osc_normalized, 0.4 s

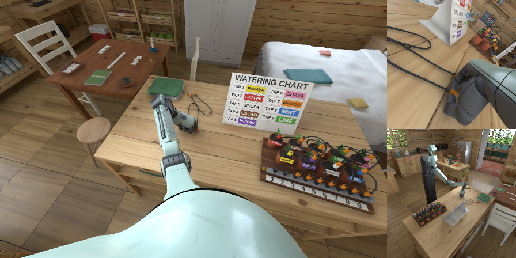R 652 194 817, 3 -2 -100, 10 -100 2, 1, tips 22 41 128, 25 69 130, 8 52 83, -13 49 74. Base. Camera 102 19 1575, 59 15 -79, 25 -97 0

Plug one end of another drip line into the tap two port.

[0.000, -0.003, 0.074, 0.000, 0.000, 0.000, 1.00, 0.006, 0.041, -0.021, 0.007, -0.039, -0.021, 0.000, 0.001, -0.024, 0.000, 0.010, -0.030, 0.000, 0.000, 0.000]
